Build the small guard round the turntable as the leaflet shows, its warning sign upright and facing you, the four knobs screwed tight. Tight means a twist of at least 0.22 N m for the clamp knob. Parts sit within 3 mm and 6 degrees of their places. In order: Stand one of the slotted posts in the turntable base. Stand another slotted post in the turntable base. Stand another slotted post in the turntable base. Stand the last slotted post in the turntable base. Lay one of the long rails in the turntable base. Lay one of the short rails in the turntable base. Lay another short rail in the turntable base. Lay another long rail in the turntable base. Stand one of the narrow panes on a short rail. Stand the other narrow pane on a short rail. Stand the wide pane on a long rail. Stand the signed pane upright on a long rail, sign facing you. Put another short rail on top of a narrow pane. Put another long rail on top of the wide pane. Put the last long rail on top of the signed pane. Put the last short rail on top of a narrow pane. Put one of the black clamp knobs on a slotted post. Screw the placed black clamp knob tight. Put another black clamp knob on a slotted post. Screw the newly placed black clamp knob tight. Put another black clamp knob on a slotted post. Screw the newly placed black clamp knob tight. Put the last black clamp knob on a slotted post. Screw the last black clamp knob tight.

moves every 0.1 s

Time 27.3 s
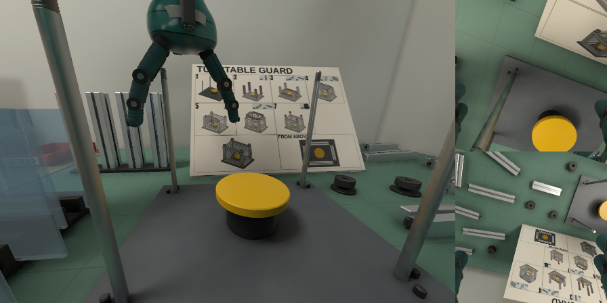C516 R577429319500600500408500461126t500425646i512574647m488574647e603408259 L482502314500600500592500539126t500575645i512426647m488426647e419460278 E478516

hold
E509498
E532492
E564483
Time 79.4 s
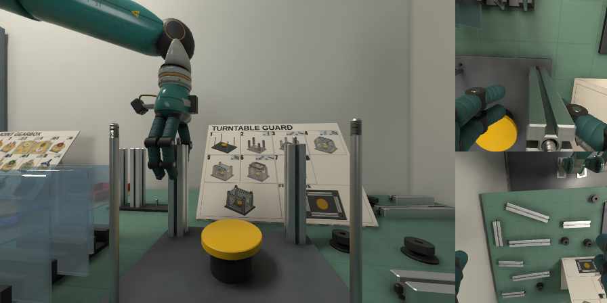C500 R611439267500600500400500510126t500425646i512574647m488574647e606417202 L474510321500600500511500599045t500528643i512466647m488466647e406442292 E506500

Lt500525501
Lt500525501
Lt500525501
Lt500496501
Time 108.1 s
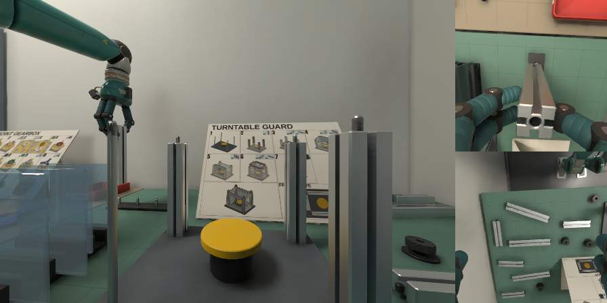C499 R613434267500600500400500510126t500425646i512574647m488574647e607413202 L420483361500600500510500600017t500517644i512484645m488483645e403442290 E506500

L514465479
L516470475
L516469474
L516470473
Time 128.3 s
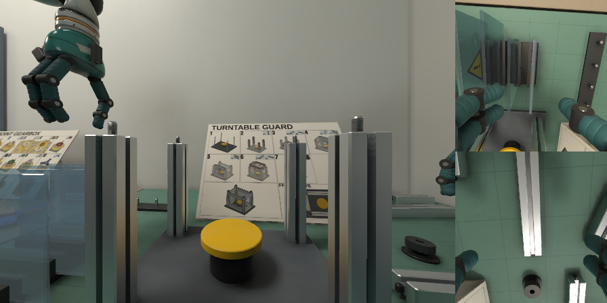C499 R607518307500600500490500401108t500437646i512562647m488562647e634456238 L431483321500600500509500600056t500537645i512465646m488464647e381438267 E506500

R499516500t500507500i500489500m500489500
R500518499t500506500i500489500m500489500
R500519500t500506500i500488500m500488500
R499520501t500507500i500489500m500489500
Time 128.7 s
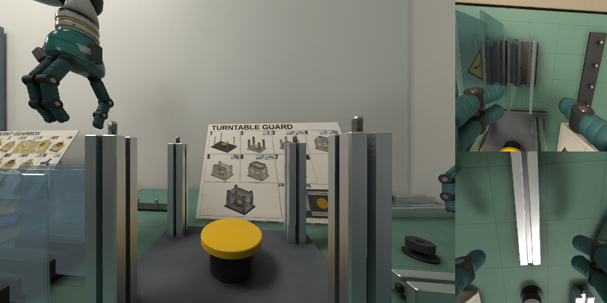C499 R607526307500600501491501400086t500445646i512548647m488548647e634458238 L431483321500600500509500600056t500537645i512465646m488464647e381438267 E506500

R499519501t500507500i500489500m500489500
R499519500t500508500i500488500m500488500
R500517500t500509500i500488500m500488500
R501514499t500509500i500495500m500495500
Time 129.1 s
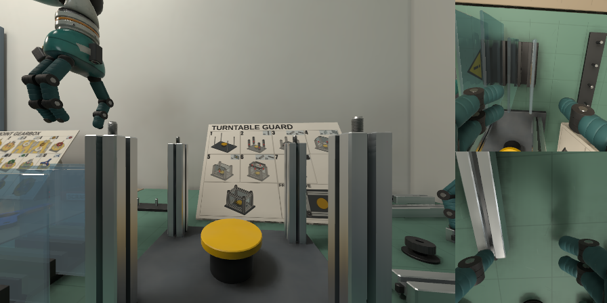C499 R607532308500600502491502400064t500454645i512535647m488535647e634460239 L431483321500600500509500600056t500537645i512465646m488464647e381438267 E506500

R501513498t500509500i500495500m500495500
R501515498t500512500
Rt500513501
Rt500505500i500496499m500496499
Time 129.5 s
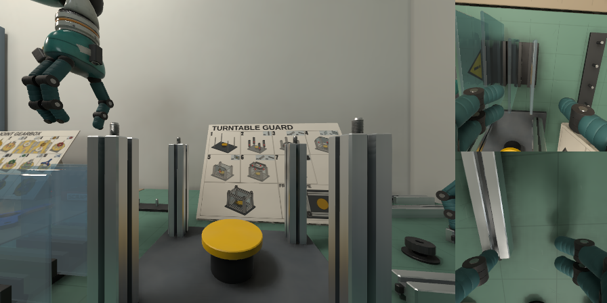C500 R606537309501600506491506401057t500458645i512532647m488532647e633464238 L429487321500600500509500600056t500537645i512465646m488464647e379442267 E506500

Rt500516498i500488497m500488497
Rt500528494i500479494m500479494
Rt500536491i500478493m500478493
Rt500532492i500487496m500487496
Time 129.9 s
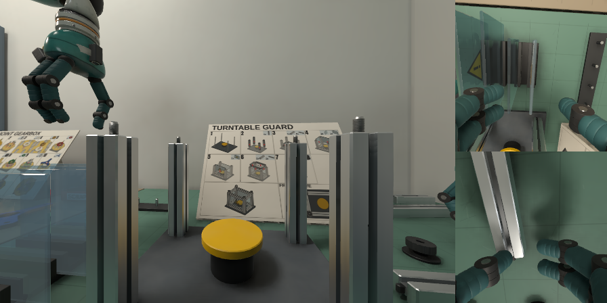C500 R605538309501600505491505401013t500481640i512511641m488511641e633464238 L429487321500600500509500600056t500537645i512465646m488464647e379442267 E506500

Rt500495504i500517505m500517505
Rt500479509
Rt500472511
Rt500472508m500508501
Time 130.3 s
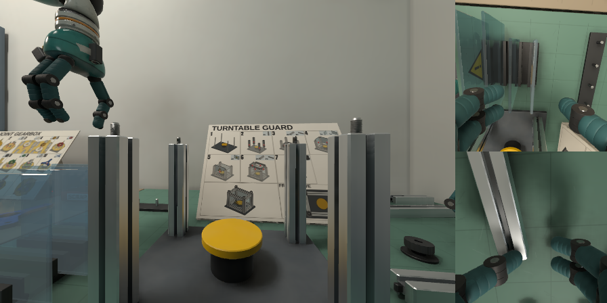C500 R605538308500600503491503400031t500481642i512529647m488529647e633464239 L429487321500600500509500600056t500537645i512465646m488464647e379442268 E506500

R501508501t500471507
R501507501t500471505
R502504501t500472504
R502500501t500475502
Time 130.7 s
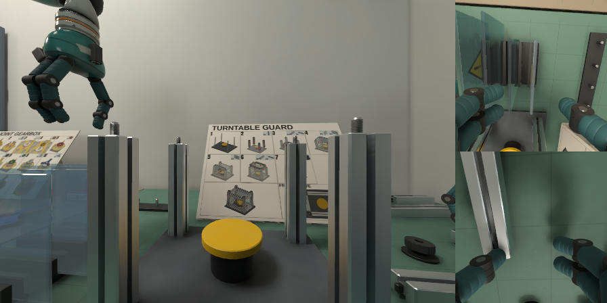C500 R606536308500600503491503400052t500461647i512530647m488531647e633464239 L429487321500600500509500600056t500537645i512465646m488464647e379442267 E506500

R501495501t500482501
R501489502t500491500
R500483502t500502500
R500482501t500515499
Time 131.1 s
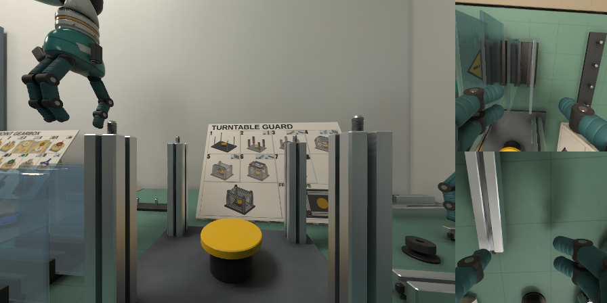C499 R607527308500600501491501400063t500451647i512530647m488531647e634459239 L431483321500600500509500600056t500537645i512465646m488464647e381438267 E506500

R500484500t500518499
R500488501t500514498
R500491501
hold
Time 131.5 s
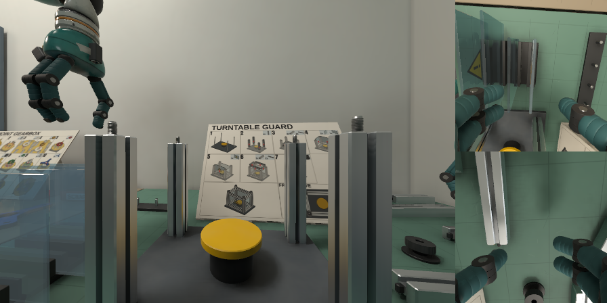C499 R607522308500600501491501400047t500467645i512530647m488531647e634458238 L431483321500600500509500600056t500537645i512465646m488464647e381438267 E506500

R500499500
hold
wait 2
R502502502
R504503505
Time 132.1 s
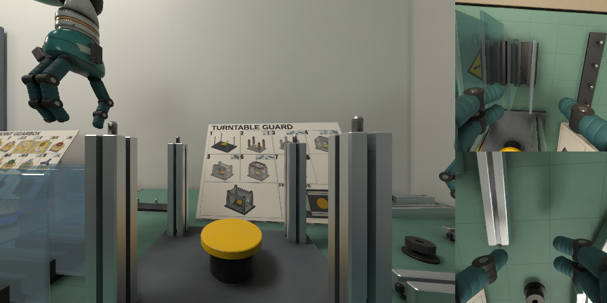C499 R608523309500600501491501400046t500467645i512530647m488531647e634458239 L431483321500600500509500600056t500537645i512465646m488464647e381438267 E506500

R506504509e497499507
R508505512500501501500
R510505514500501501500
R511506514499501500500
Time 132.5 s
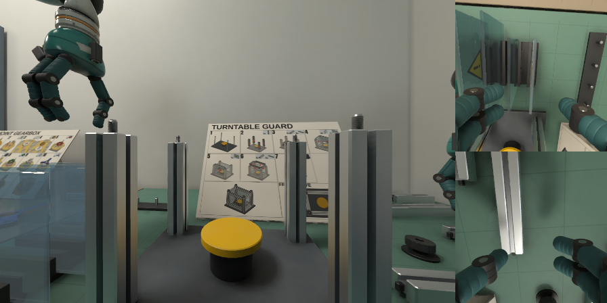C500 R610528314499600500490500401046t500467645i512530647m488531647e631462242 L429486321500600500509500600056t500537645i512465646m488464647e379442267 E506500

R511507515
R510508514500501500500
R508510510
R504511505
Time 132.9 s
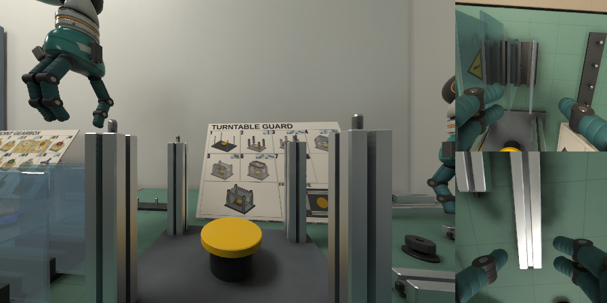C499 R615528319499600500488499401046t500467645i512530647m488531647e631461247 L431483321500600500509500600056t500537645i512465646m488464647e381438267 E506500

R502510501
R501509500
R500505501
hold
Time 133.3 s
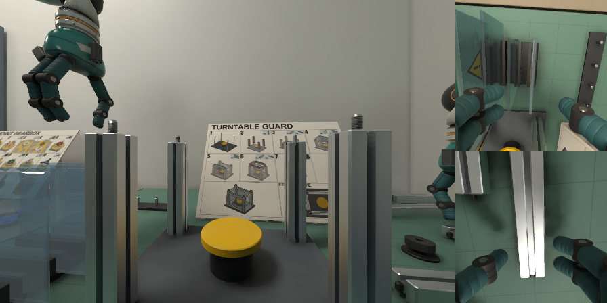C499 R616531320499600500488500401046t500467645i512530647m488531647e631462248 L431483321500600500509500600056t500537645i512465646m488464647e381438267 E506500

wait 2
R500501500
R500503500
R500505500
R501505499500501499500
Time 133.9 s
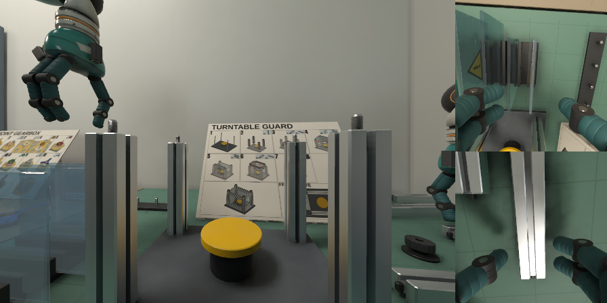C499 R616532320499600500489500401046t500467645i512530647m488531647e631463248 L431483321500600500509500600056t500537645i512465646m488464647e381438267 E506500

R501505499
R501505500
R501505500
R501505500
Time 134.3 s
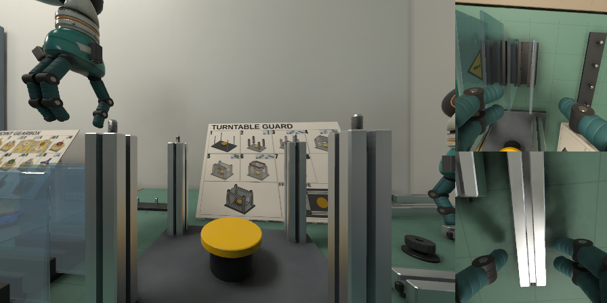C499 R616534319500600500488500401046t500467645i512530647m488531647e631463248 L431483321500600500509500600056t500537645i512465646m488464647e381438267 E506500

R500505500
R500505500
R501504500
hold
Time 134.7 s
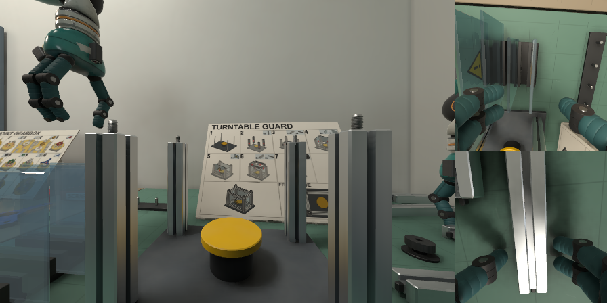C499 R616536320500600500488500401046t500467645i512530647m488531647e631464248 L431483321500600500509500600056t500537645i512465646m488464647e381438267 E506500

hold
hold
Rt500504500i500495500m500495500
hold
Rt500504500i500495500m500495500
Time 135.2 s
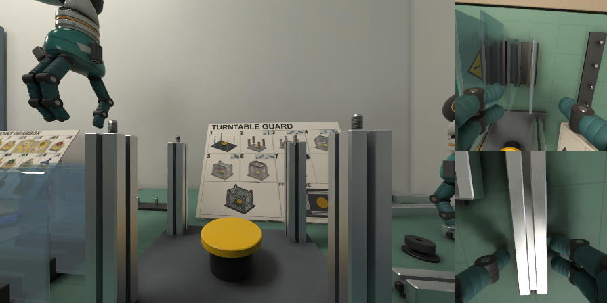C499 R616536320500600500488500401039t500470645i512527647m488527647e631464248 L431483321500600500509500600056t500537645i512465646m488464647e381438267 E506500

Rt500504500i500495500m500495500
Rt500504500i500495500m500495500
Rt500504500i500495500m500495500
Rt500504500i500495500m500495500
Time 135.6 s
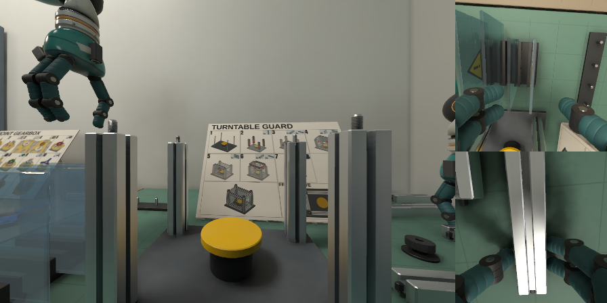C499 R616536319500600500488500401030t500475645i512522647m488522647e631464248 L431483321500600500509500600056t500537645i512465646m488464647e381438267 E506500

Rt500504500i500494500m500495500
Rt500499500i500499500m500495500
Rt500505499i500496499m500496499
Rt500515495i500488496m500489496
Rt500525490i500481493m500483493
Rt500527488i500480491m500481492
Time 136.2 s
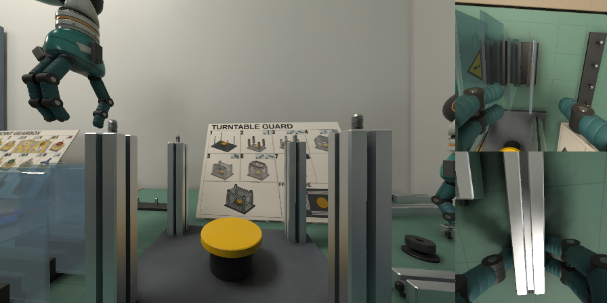C499 R616536320500600500488500401025t500477645i512519647m488519647e631464248 L431483321500600500509500600056t500537645i512465646m488464647e381438267 E506500

Rt500527488i500479491m500480492
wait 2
R500498500
R499495501
R499491501
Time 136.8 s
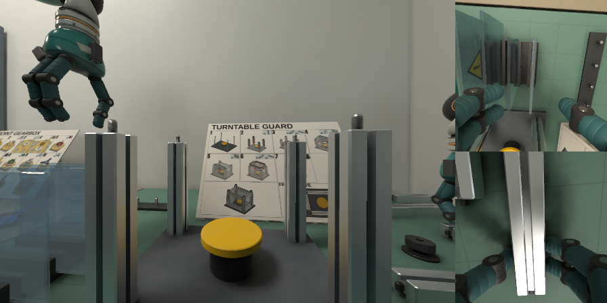C499 R616536320500600500488500401024t500478645i512519647m488518646e631464248 L431483321500600500509500600056t500537645i512465646m488464647e381438267 E506500

R500487500
R501484500
R500483500501500499500
R499485499
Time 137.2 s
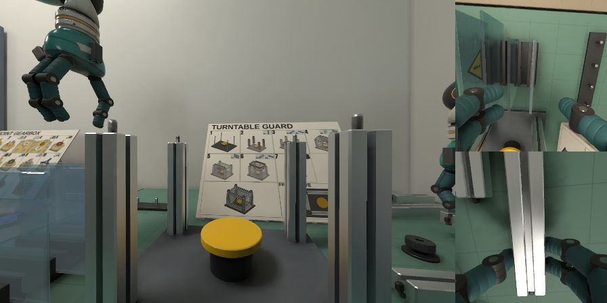C499 R616529320500600500488501401024t500478645i512519647m488518646e631462247 L431483321500600500509500600056t500537645i512465646m488464647e381438267 E506500

R499489499
R500493500
hold
hold
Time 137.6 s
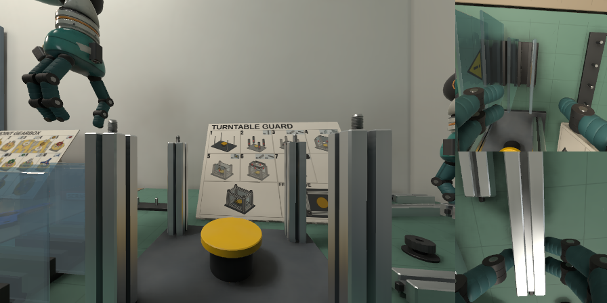C499 R616526320501600501488501401024t500478645i512519647m488518646e632461247 L431483321500600500509500600056t500537645i512465646m488464647e381438267 E506500

hold
R499495499
R497490499
R496485498499500500500
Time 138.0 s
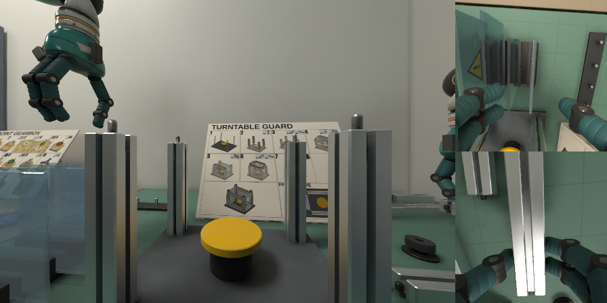C499 R615523319501600501488501401024t500478645i512519647m488518646e632460246 L431483321500600500509500600056t500537645i512465646m488464647e381438267 E506500

R495480497
R493474497
R490469497
R487466495
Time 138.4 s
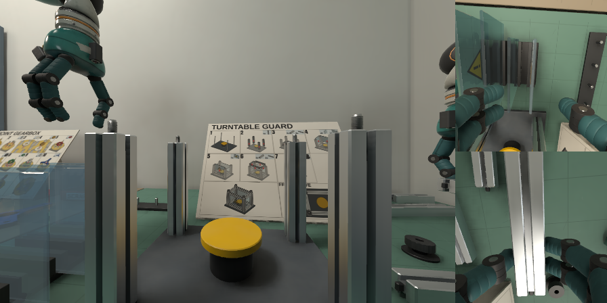C499 R613513318500600500487500401024t500478645i512519647m488518646e631457246 L431483321500600500509500600056t500537645i512465646m488464647e381438267 E506500

R483465493
R479468490e497487499
R475472488499499500500
R471477485
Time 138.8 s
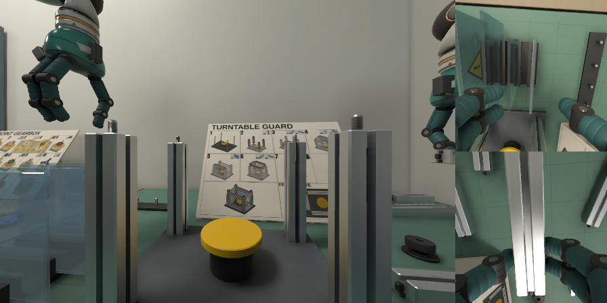C499 R602498313500600500488500401024t500478645i512519647m488518646e630452245 L431483321500600500509500600056t500537645i512465646m488464647e381438267 E506500

R468482482
R466484480
R464484480
R463484479500499500500
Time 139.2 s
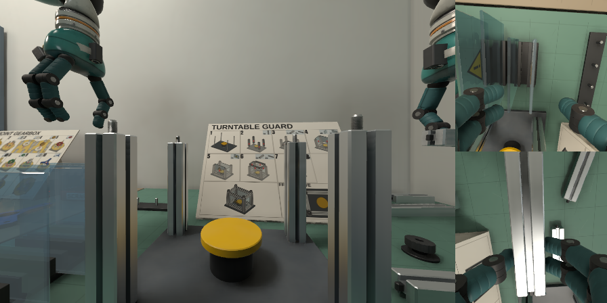C499 R587491304501600500489500401024t500478645i512519647m488518646e629450246 L431483321500600500509500600056t500537645i512465646m488464647e381438267 E506500

R463484478
R464484479
R465484480499499501500
R464486481e490489512
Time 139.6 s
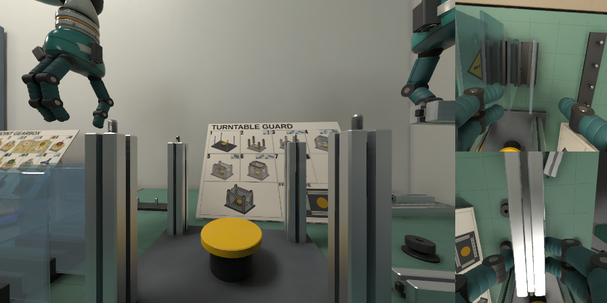C499 R571485295500600500490500401024t500478645i512519647m488518646e627447249 L431483321500600500509500600056t500537645i512465646m488464647e381438267 E506500

R462488482e487488515
R460490485e484489520
R460493488499500499500e481491524
R459494492e477489526
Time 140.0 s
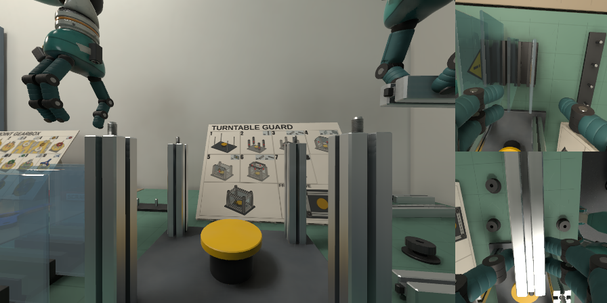C499 R553481289501600499490500400024t500478645i512519647m488518646e620442257 L431483321500600500509500600056t500537645i512465646m488464647e381438267 E506500

R458498495e474492528
R456499497e471491527
R456504497e468493527
R456501497
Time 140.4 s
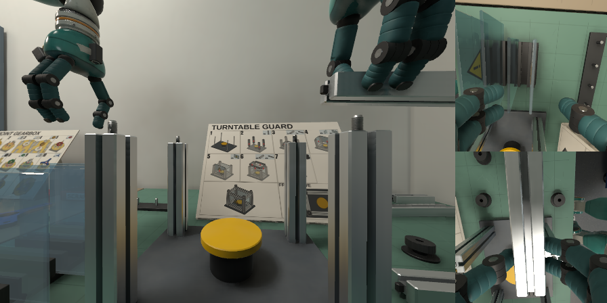C499 R534481287501600499490499401024t500478645i512518647m488518646e607438269 L431483321500600500509500600056t500537645i512465646m488464647e381438267 E506500

R456500497500499499500
R456501497
R456501498
R457500498500500500500
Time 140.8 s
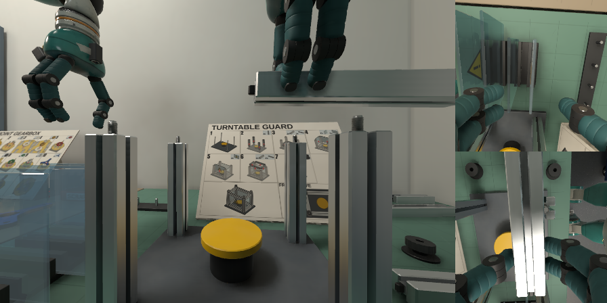C500 R513485287502600499491499400024t500478645i512518647m488518646e588439279 L429487321500600500509500600056t500537645i512465646m488464647e379442267 E506500

R457499497
R456500497
R457500497500500499500
R461500497
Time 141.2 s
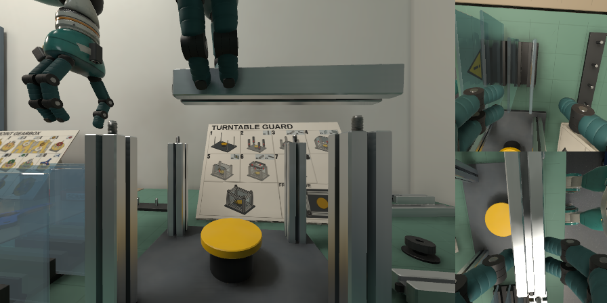C499 R496482285504600498491499400024t500478645i512518647m488518646e571433284 L431483321500600500509500600056t500537645i512465646m488464647e381438267 E506500

R466501497
R477506498
R487510500
R495511501
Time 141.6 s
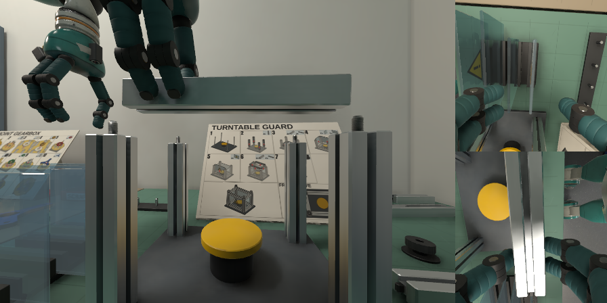C500 R486489285504600499491499400024t500478645i512518647m488518646e558437285 L429487321500600500509500600056t500537645i512465646m488464647e379442267 E506500

R499510500
R500506499
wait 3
R500500500
hold
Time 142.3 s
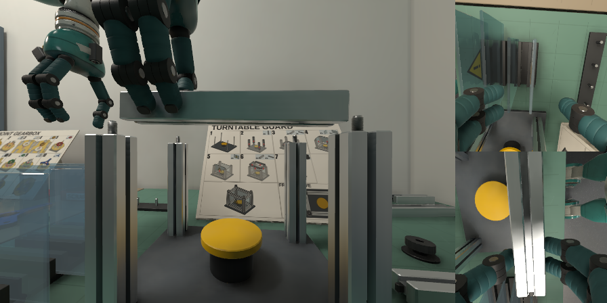C499 R487487284503600499491499400024t500478645i512518647m488518646e560434286 L431483321500600500509500600056t500537645i512465646m488464647e381438267 E506500

R499502499
R499503498500500499500e498497499
R499504498
R499504499
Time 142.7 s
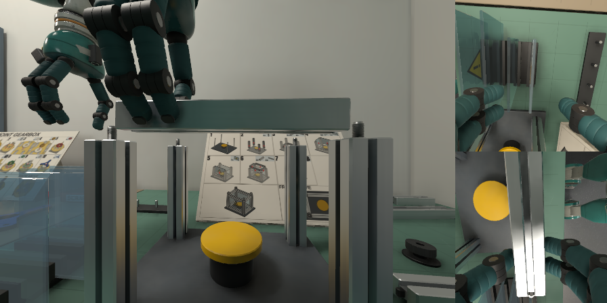C500 R487490285504600499491499400024t500478645i512518647m488518646e559434287 L431484322500600500509500600056t500537645i512465646m488464647e381438268 E506500

R500505500
R499503500
R499504500501500499500
R500504500
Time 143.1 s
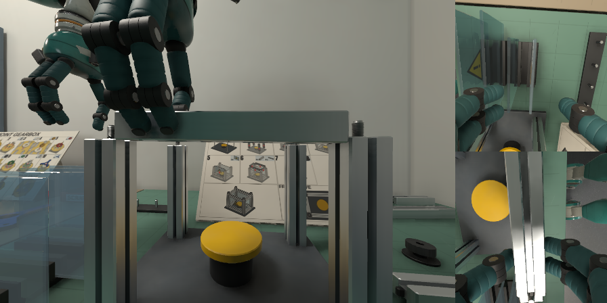C500 R486492285504600500491500400024t500478645i512518647m488518646e559435288 L431484322500600500509500600056t500537645i512465646m488464647e381438268 E506500

R500503500500500499500
R500504500
R501504500
R501504500
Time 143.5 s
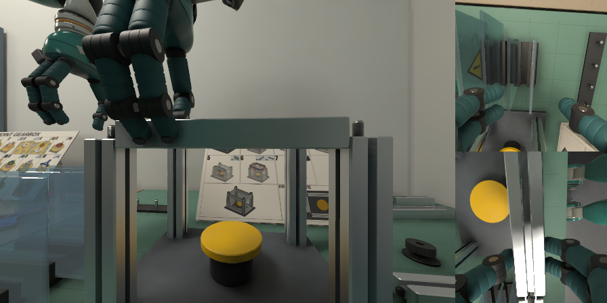C500 R487493285505600499491500400024t500478645i512518647m488518646e558436288 L431484322500600500509500600056t500537645i512465646m488464647e381438268 E506500

R501504500500500499500
R500504500
R500504500
R500504500
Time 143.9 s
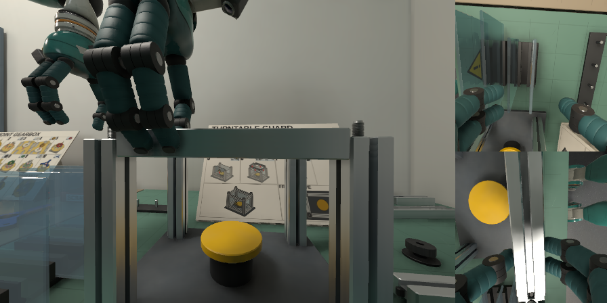C500 R482500287506600499491500400024t500478645i512518647m488518646e553442289 L426489323500600500509500600056t500537645i512465646m488464647e376443269 E506500

R500504500
R500504499
R500503499
R500502500
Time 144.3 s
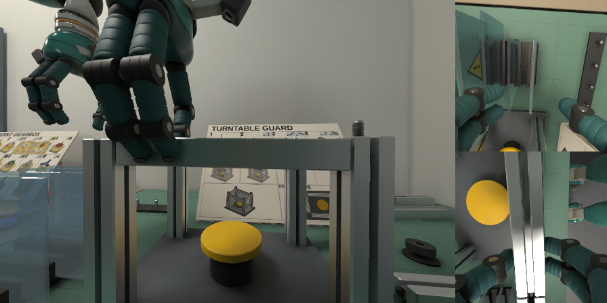C500 R487497285506600499491500400024t500478645i512518647m488518646e558438289 L431484322500600500509500600056t500537645i512465646m488464647e381438268 E506500

R500501500
hold
hold
R500500500
R500502500
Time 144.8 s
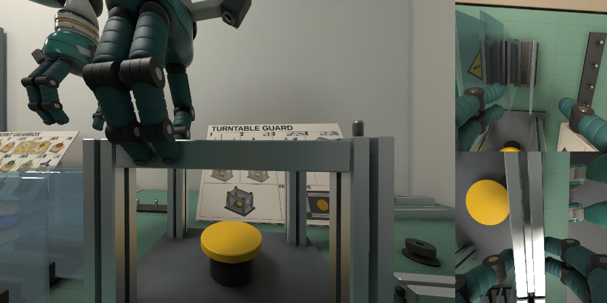C500 R487497285506600499491500400024t500478645i512518647m488518646e558438289 L431484322500600500509500600056t500537645i512465646m488464647e381438268 E506500

R500504500
R500505500
R500505500
R500505500
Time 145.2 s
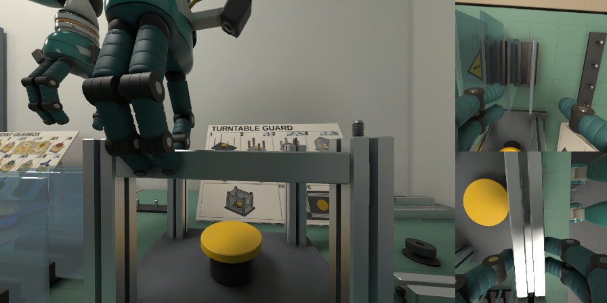C500 R487500285506600499491500400024t500478645i512518647m488518646e558439289 L431484322500600500509500600056t500537645i512465646m488464647e381438268 E506500

R501506500500500501500
R501506499
R501506499
R500505500
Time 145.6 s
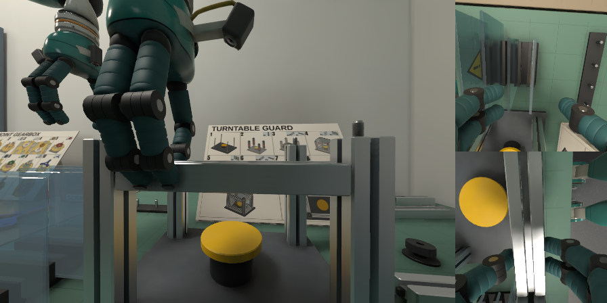C500 R487502285505600499491500400024t500478645i512518647m488518646e559440290 L431484322500600500509500600056t500537645i512465646m488464647e381438268 E506500

R500505500
R500505500
R500505500
R500505500500500501500
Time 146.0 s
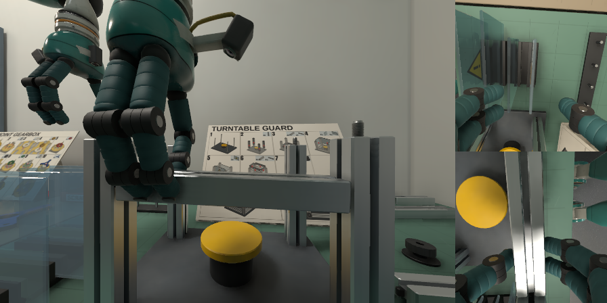C500 R487505285505600499491500400024t500478645i512518647m488518646e559442291 L431484322500600500509500600056t500537645i512465646m488464647e381438268 E506500

R500505500
R500505500
R500506500
R500506500
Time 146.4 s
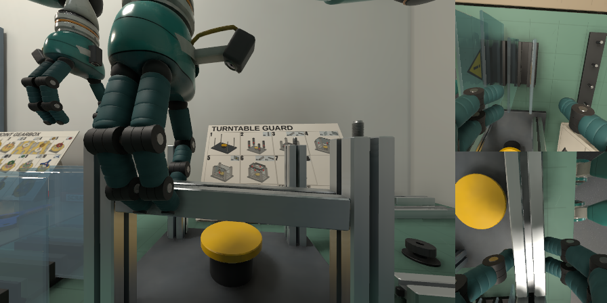C500 R487507285504600499491500400024t500478645i512518647m488518646e559443291 L431484322500600500509500600056t500537645i512465646m488464647e381438268 E506500

R500505500
R500505500
R500505500
R500505500
